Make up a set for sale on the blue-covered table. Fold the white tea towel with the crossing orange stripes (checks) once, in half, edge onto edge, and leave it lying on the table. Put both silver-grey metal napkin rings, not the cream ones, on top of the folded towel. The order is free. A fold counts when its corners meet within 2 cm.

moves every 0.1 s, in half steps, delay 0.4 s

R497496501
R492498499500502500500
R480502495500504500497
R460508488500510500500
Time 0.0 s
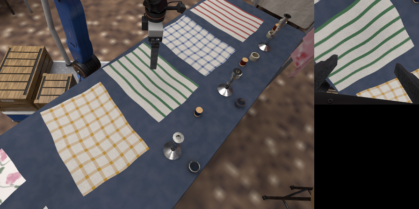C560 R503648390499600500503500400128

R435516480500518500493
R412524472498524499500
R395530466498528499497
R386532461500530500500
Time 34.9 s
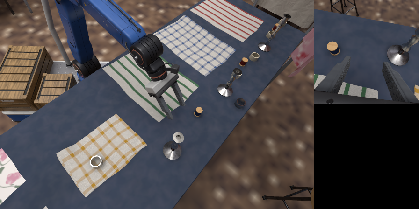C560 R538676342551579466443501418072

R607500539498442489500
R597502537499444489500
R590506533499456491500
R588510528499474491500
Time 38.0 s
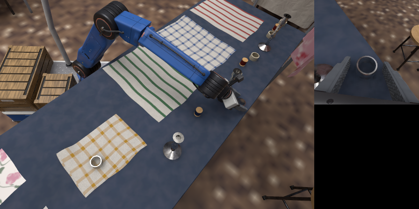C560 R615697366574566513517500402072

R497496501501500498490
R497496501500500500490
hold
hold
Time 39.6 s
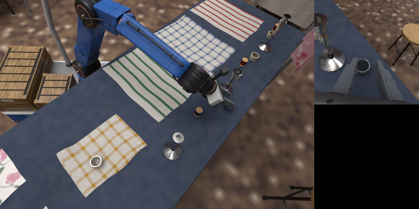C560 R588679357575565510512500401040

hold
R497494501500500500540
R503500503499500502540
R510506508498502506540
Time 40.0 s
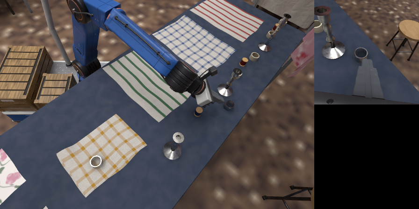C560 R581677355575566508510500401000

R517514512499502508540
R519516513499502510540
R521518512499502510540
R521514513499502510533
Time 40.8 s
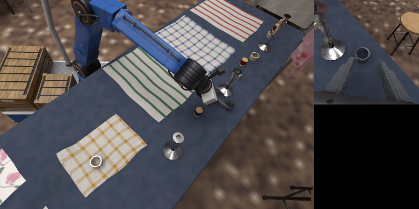C560 R587683358569572506508500400073

R520518511499502510500
R522520510499502510500
R522522510
R521526505
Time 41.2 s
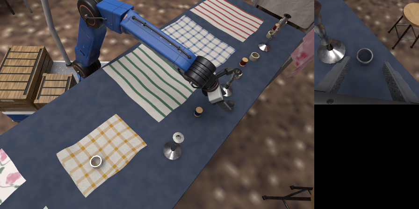C560 R591687360562578504506500400074

R521528505
R521524505
R514516503
R506506502
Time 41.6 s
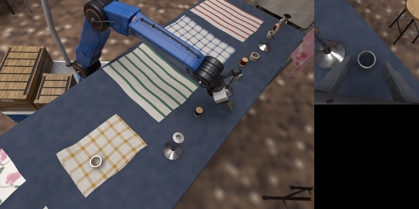C560 R596693361559581503505500400074

hold
hold
R497494501500500500460
R497494501500500500460
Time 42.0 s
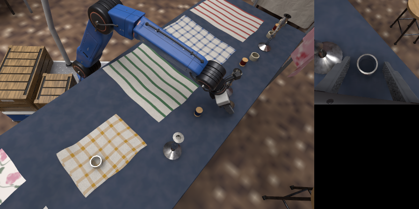C560 R600698362559581503505500400074

R497494501500500500460
hold
R497496501500500500460
R497496501500500500490
R499494502500500500490
R496480501500500500490
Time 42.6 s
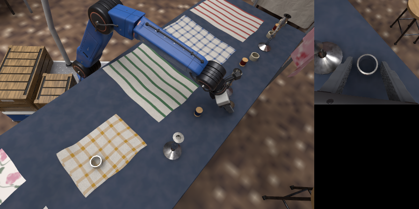C560 R600697362559581503505500400050

R490460499
R469440492498502499500
R445430481498504499500
R420428475500506500500
R405438468500506500500
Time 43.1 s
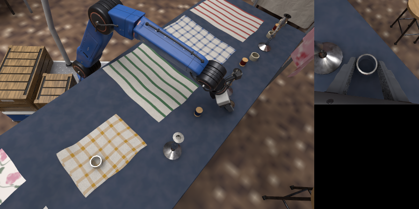C560 R599694362559581503505500400050

R397456467500508500500
R393472466500514500500
R391484467499516502500
R388492468499518502500
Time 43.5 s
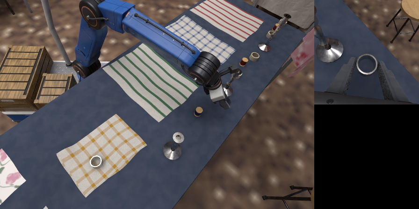C560 R584682356559581501502500400050

R386498468499518502500
R386500468499518502500
R388502468499518502500
R389502466499518502500
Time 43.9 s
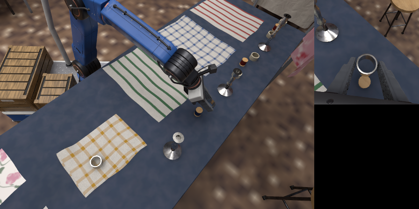C560 R565678350559580496493500400050

R390502463499518502500
R390504458499518502500
R390506456499518502500
R393506455499514502500
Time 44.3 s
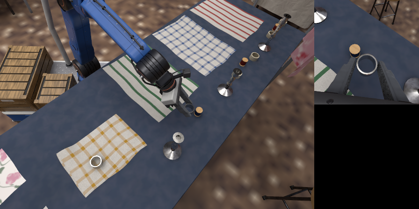C560 R539680343558580487478500402050

R396508452499512502500
R397508448499512502500
R398508446499512502500
R397510444499512502500
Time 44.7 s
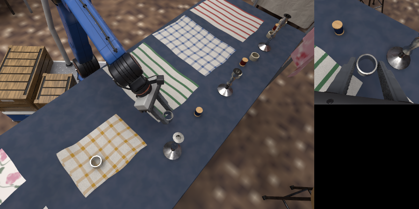C560 R517682334556580481467500406050

R399512442499512502500
R400512441499512502500
R407516445499512502500
R416520450500512500500
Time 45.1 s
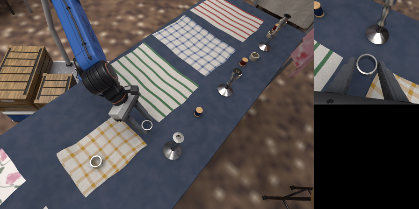C560 R495684323554581476460500408050

R436530464
R457540477499506502500
R478538490
R489522496
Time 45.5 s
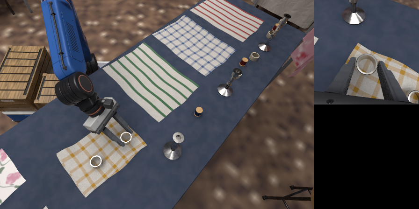C560 R476688311552581472453500412050

R496510501
hold
hold
R499494502500500500522
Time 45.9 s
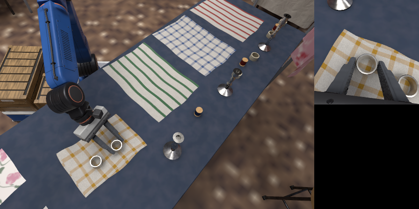C560 R471696308551581471450500413050

hold
hold
R497496501
hold
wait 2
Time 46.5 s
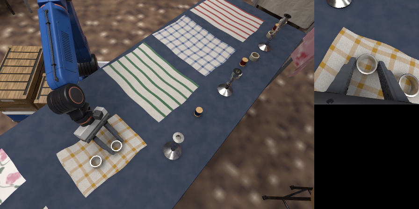C560 R471697308551581471450500413050

R495482502
R490462505
R483442513
R478432522
R468424538
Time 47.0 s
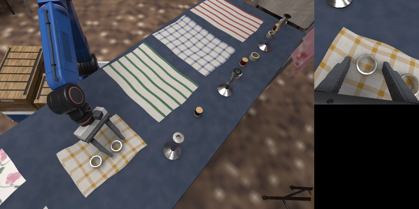C560 R470697308551581471450500413072

R457424557
R450426572
R450430574
R455442563
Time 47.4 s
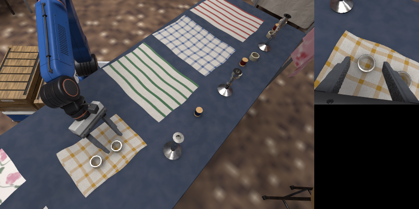C560 R467685311551581470450500413072

R465454547
R480472529
hold
hold
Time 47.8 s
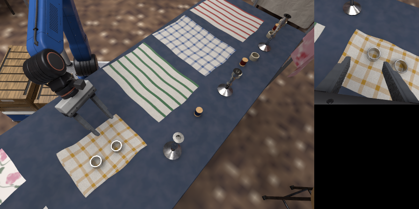C560 R457671325551581470450499413072

hold
hold
hold
hold
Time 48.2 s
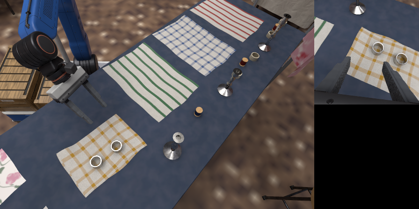C560 R454667330551581470450500413072

hold
R497496503
hold
hold
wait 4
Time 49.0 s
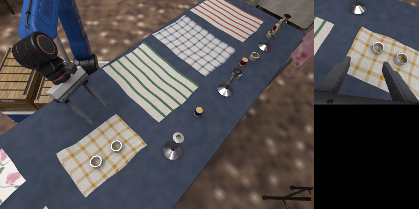C560 R454667330551581471450500413072

hold
R497496501
hold
hold
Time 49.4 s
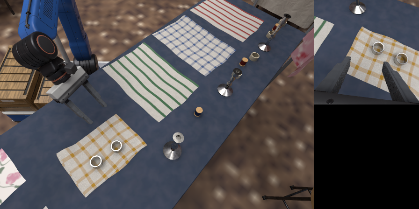C560 R454667330551581471450500413072

hold
hold
hold
hold
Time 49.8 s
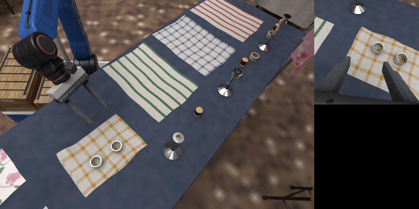C560 R454667330551581471450500413072

done
